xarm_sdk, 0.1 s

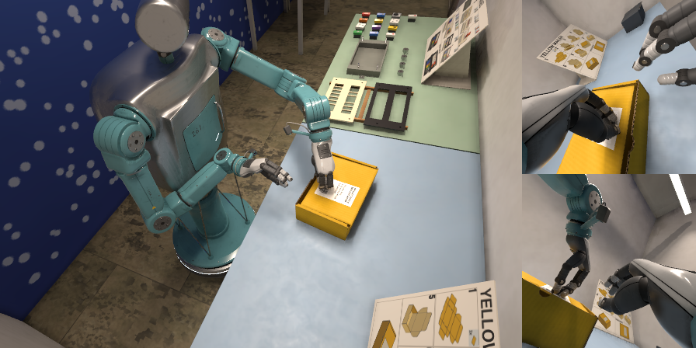R 457 -83 896, 89 -15 -42, 38 -23 89, 23, tips 15 39 124, 21 82 128, 5 72 126. L 557 -26 870, 0 1 -100, -59 81 1, 7, tips 16 -37 124, 21 -59 126, 4 -58 126. Base. Camera 688 -598 1590, -33 57 -75, 91 39 -11
right.set_servo_cartesian([456.9, -83.1, 896.3, 115.3, -8.6, 76.5])
right.set_gripper_position(204)
right.move_thumb(15.0, 38.8, 124.4)
right.move_index(21.5, 81.6, 128.3)
right.move_middle(4.5, 72.1, 125.8)
left.set_servo_cartesian([556.8, -26.4, 869.6, 179.4, 0.1, -144.1])
left.set_gripper_position(61)
left.move_thumb(15.5, -36.7, 124.4)
left.move_index(21.2, -58.9, 125.8)
left.move_middle(4.0, -58.1, 125.8)
base.move(0.0, 0.0, 0.0)

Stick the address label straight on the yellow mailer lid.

right.set_servo_cartesian([457.3, -82.9, 896.0, 115.3, -8.6, 76.5])
right.set_gripper_position(205)
right.move_thumb(15.1, 39.0, 124.1)
right.move_index(21.5, 81.9, 128.3)
right.move_middle(4.6, 71.4, 125.9)
left.set_servo_cartesian([555.3, -24.7, 863.5, 178.5, 0.0, -144.1])
left.set_gripper_position(58)
left.move_thumb(15.4, -36.0, 124.0)
left.move_index(21.2, -56.9, 125.1)
left.move_middle(4.0, -59.1, 125.8)
base.move(0.0, 0.1, 0.0)
